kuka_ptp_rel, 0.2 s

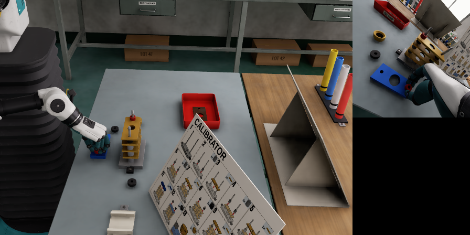R joints -26 34 123 13 -57 28, 331 -344 834, 0 0 -100, 99 -10 0, 13, tips 15 30 124, 24 58 125, 7 57 125, -10 41 61, -21 39 55. Torso joints 400. Base. Camera 498 -1347 1683, 8 81 -58, 100 -8 3

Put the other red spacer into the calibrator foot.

PTP_REL {A1 -0.87, A2 3.82, A3 2.93, A4 0.98, A5 -1.55, A6 3.57}
GRIP(0.0)
SET_thumb({thumb_x -0.5, thumb_y 1.1, thumb_z 0.0})
SET_middle({middle_x -0.7, middle_y -1.3, middle_z -0.7})
SET_ring({ring_x 0.0, ring_y 0.5, ring_z -1.5})
SET_little({little_x 0.4, little_y 1.0, little_z -1.1})
